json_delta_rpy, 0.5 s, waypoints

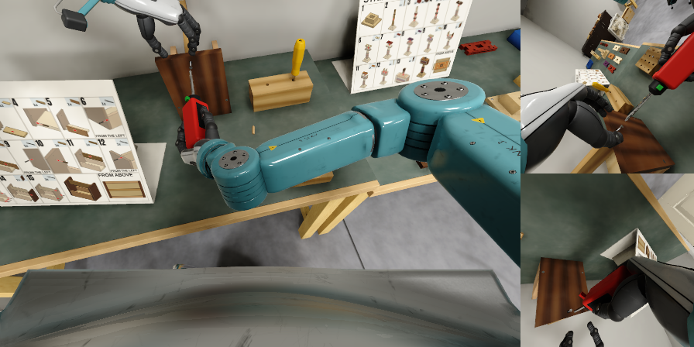R 444 131 996, 98 22 0, -16 69 -71, 36, tips 15 21 124, 21 71 125, 3 72 125. L 589 178 1055, 22 1 -98, -22 98 -4, 44, tips 15 -17 125, 21 -76 126, 4 -76 126. Base. Head 0 62. Camera 126 0 1361, 47 0 -88, 0 -100 0

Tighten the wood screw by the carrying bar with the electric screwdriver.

{"right": {"position": {"x": -0.1, "y": 0.0, "z": 0.5}, "grip": 0.22, "thumb": {"thumb_x": 2.8, "thumb_y": 35.0, "thumb_z": -12.0}, "index": {"index_x": -0.5, "index_y": -24.1, "index_z": -8.0}, "middle": {"middle_x": 0.6, "middle_y": -13.8, "middle_z": -4.8}}, "left": {"position": {"x": 68.2, "y": 1.8, "z": -17.4}, "rotation": {"roll": 3.4, "pitch": -4.9, "yaw": 0.4}, "grip": 0.46, "thumb": {"thumb_x": 0.2, "thumb_y": 0.4, "thumb_z": 0.3}, "index": {"index_x": 0.0, "index_y": -0.5, "index_z": 0.0}, "middle": {"middle_x": 0.0, "middle_y": -0.5, "middle_z": 0.0}}, "base": {"forward": 0.2, "left": 0.0, "turn_left": 0.0}}
